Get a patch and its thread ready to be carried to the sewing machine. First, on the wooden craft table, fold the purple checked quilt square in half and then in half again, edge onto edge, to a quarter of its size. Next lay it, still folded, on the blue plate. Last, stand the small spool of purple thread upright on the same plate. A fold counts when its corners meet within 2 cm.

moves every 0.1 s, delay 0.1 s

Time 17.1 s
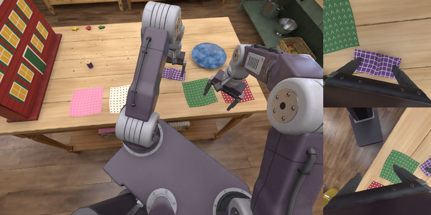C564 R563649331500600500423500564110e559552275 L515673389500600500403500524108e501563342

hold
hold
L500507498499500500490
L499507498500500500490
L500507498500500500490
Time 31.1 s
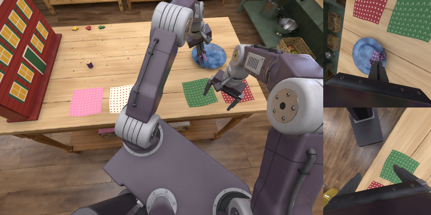C564 R563649331500600500423500564110e559552274 L557649409535591524412541475004e507562338

L553498523504488482500
L552499523504489482500
L552500523503489482500
L549500521502490482500
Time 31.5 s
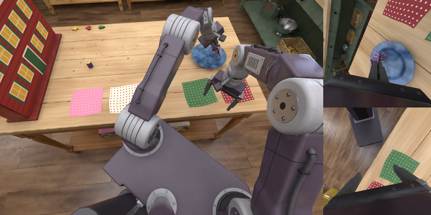C564 R563649331500600500423500564110e559552274 L579650418551579535430561464004e514572342

L531499513502494488500
hold
L501498500
hold
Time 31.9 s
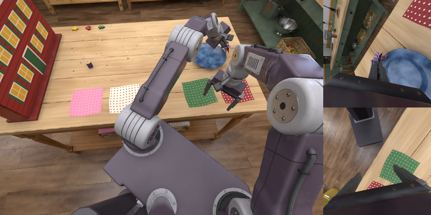C564 R563649331500600500423500564110e558552274 L590650423558571540442570460004e518582344

hold
hold
hold
hold
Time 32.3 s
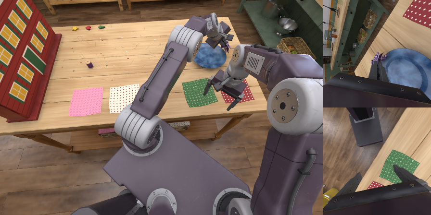C564 R563649331500600500423500564110e559552274 L590650423558571540441570460004e518582344

hold
L497503500
L495507501
L494509499
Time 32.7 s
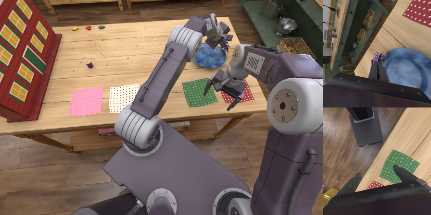C564 R563649331500600500423500564110e559552274 L589651424558571540441570460004e518582344

L494510495
L491510492
L488510490
L486512488
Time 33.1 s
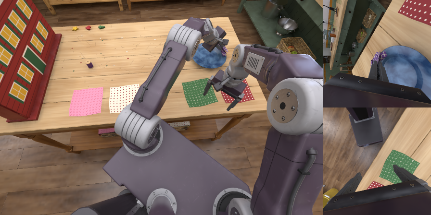C564 R563649331500600500423500564110e559552274 L586656422558571540442571460004e517581344

L485514488
L484516488
L485517488500500500500
L487516489
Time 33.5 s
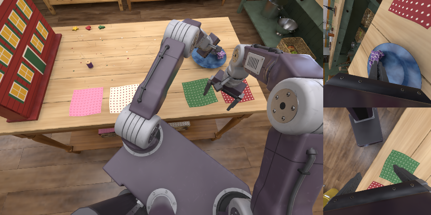C564 R563649331500600500423500564110e559552274 L579662418558571540442571460004e515578344

L489514491
L490510492
L492506492500500500510
L495502494500500500506
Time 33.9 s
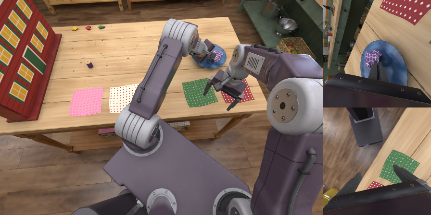C564 R563649331500600500423500564110e559552274 L574668415558571540442571460012e513577345

L498500496500500500516
L499496497
L499493498500500500536
L499492498
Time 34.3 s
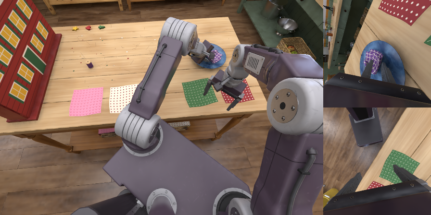C564 R563649331500600500423500564110e559552274 L574666414559570540442571460045e513575345

L499496498
L499496499
L498496498
L496494495
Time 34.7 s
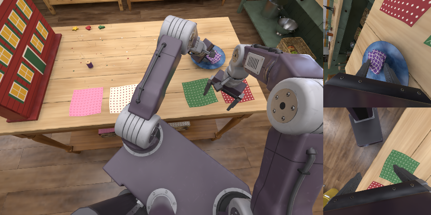C564 R563649331500600500423500564110e559552274 L573665414558571540442571460046e512574344

L494489494
L493478494
L493470494
L495478495
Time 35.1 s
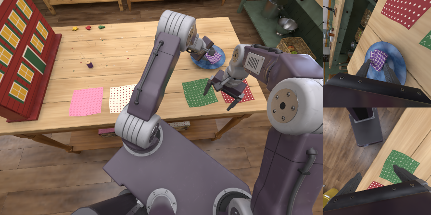C564 R563649331500600500423500564110e559552274 L570657412559570540442571460046e510567341

hold
hold
hold
hold
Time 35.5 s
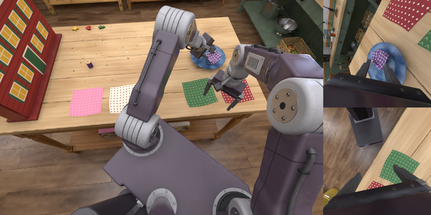C564 R563649331500600500423500564110e559552274 L570655411558571540442571460046e509565340

L500498498
L500497498
hold
hold
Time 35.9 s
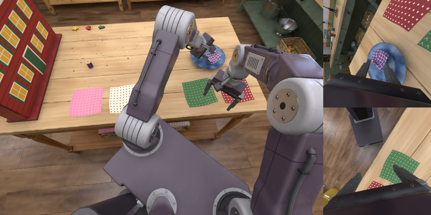C564 R563649331500600500423500564110e559552274 L570655411558571540442571460046e509565340

hold
L503502500492492497497
L507504501484485493494
L508505502482481492500
L508505503482481492497
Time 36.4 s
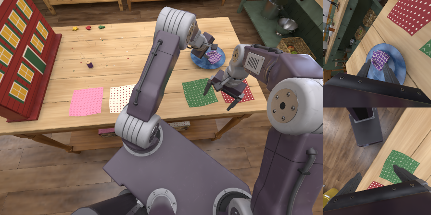C564 R563649331500600500423500564110e559552274 L571656412558572538450568446040e510567341

L508504503481480492500
L508504502481480492497
L508504502482480493500
L509504502482479493500
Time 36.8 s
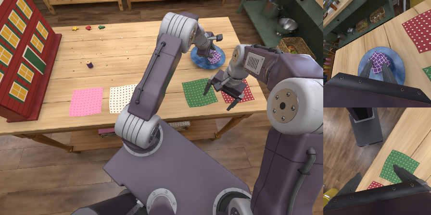C564 R563649331500600500423500564110e559552274 L574659413555576534477553418034e512572343

L508504502482479493500
L508504503482479494500
L508504503482479494500
L508505502483478494497
